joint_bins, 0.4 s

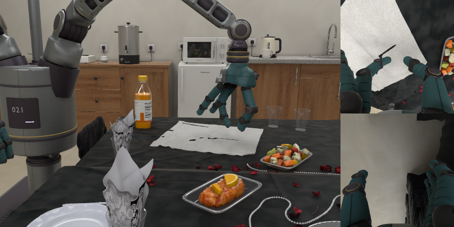R joints -20 63 5 76 -29 52 -48, 742 125 49, 0 0 -100, 0 100 0, 202, tips 0 -119 232, 37 116 235, 0 116 235, -37 116 235. L joints 40 46 -52 76 38 55 127, 301 930 44, 1 0 -100, 76 65 0, 41, tips 0 36 232, 37 -164 207, 0 -33 235, -37 -164 207. Torso joints 25. Camera 1581 775 364, -97 -7 -22, -8 100 0

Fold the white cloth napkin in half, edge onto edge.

128 128 128 128 128 128 128 255 128 128 128 128 128 128 128 128 128 128 128 128 126 144 118 107 140 138 192 53 128 128 128 128 128 128 128 128 128 128 128 128 128
